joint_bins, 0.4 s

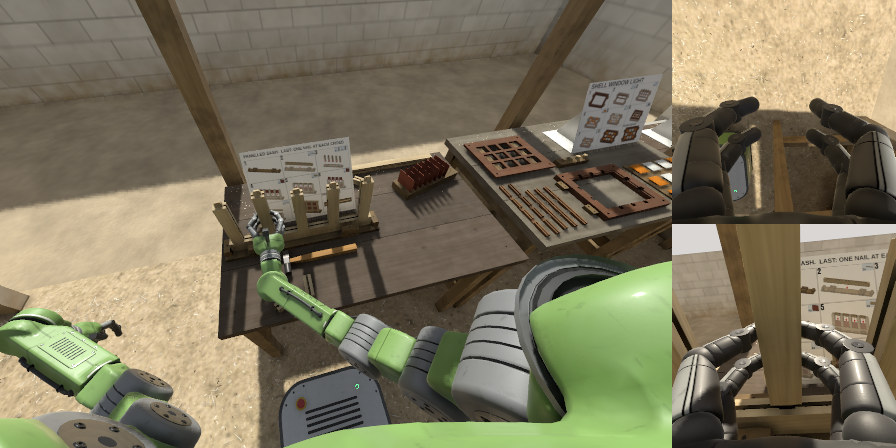R joints -41 8 20 52 67 49 4, 657 90 904, 100 0 0, 0 -100 -6, 31, tips 18 -28 145, 18 20 145, -18 22 146, -18 -26 146. L joints 52 16 21 60 146 106 -85, 402 606 756, 9 12 -99, 100 0 9, 50, tips 18 33 147, 18 -33 146, -18 -33 146, -18 33 147. Torso joints 700. Base. Head -14 53. Camera 105 -16 1539, 59 -15 -80, -24 -97 0

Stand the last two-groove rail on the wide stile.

128 139 114 116 112 132 148 34 128 128 128 128 128 128 128 128 128 128 128 128 128 128 128 128 128 128 128 101 128 128 128 128 128 128 128 128 128 128 128 128 128 128 128 128 128 128
